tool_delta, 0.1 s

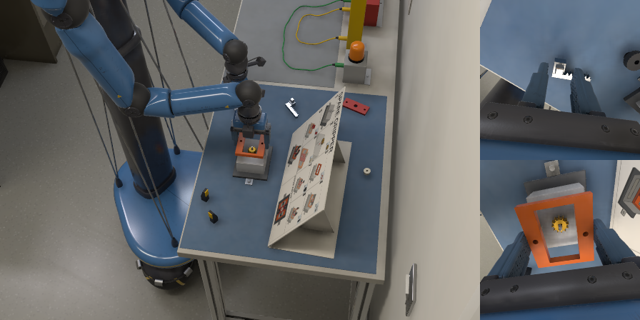R -56 1572 1167, 0 100 0, 99 0 -17, 86. L -95 1632 1388, 0 100 0, 34 0 -94, 33. Base. Camera 1682, -5 82 57, 100 6 0

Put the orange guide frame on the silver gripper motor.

R500500500500500500490 L500500500 B500500500
